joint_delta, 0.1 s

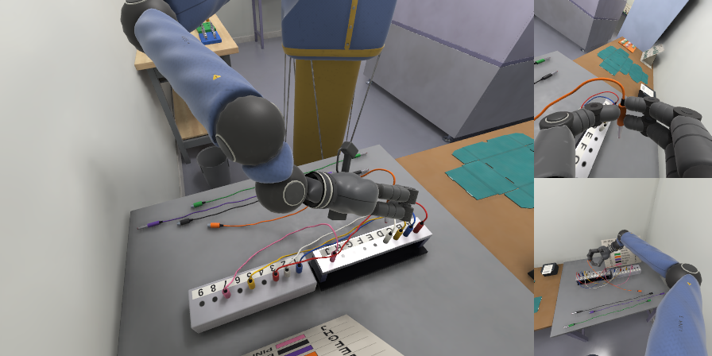R joints 80 22 -88 72 -56 49 91, 816 130 263, -42 79 -45, 64 61 46, 5, tips 0 -16 158, 15 11 160, -15 12 160. Torso joints 793. Base. Camera 1154 -40 652, -66 -17 -73, -19 98 -5

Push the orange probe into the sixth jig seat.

R477478531428468543584495t500503498i500498500m500497499 B500500500
